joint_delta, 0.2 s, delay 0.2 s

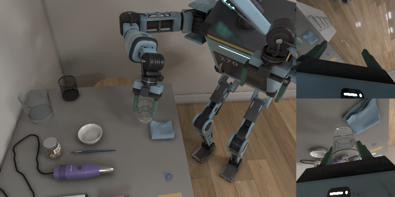R joints 126 46 -91 112 72 -72 49, 577 -169 104, 42 16 -89, -34 94 0, 68. L joints 153 43 -79 111 122 -109 76, 405 188 319, 0 0 -100, 0 100 0, 110. Torso joints 295. Camera 1143 350 917, -54 -48 -69, -66 75 0

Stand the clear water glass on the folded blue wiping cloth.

R504430492537472471606496 L502499501498501498500500 T498
